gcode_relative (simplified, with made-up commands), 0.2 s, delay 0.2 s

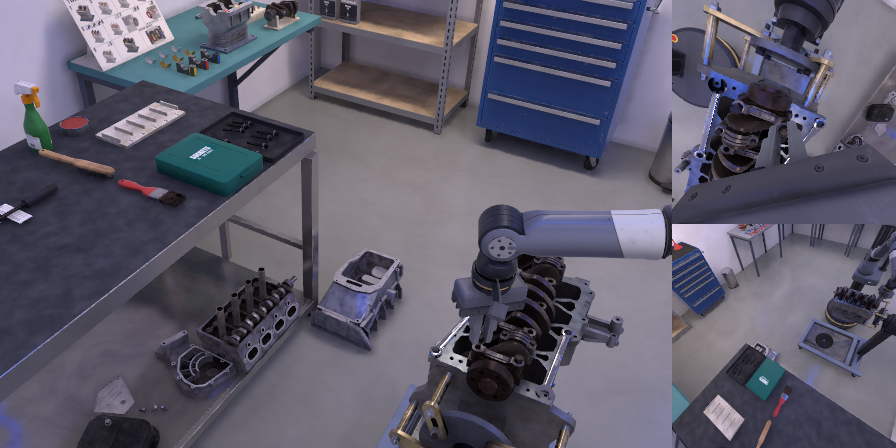R 630 189 1031, 0 0 -100, 77 64 0, 13. Base. Camera 480 1025 1864, 37 -71 -60, -88 -48 2

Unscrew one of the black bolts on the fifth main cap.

G91 G1 X-0.4 Y-0.3 Z0.1 A0.2 B-0.2 C22.9 S0.0
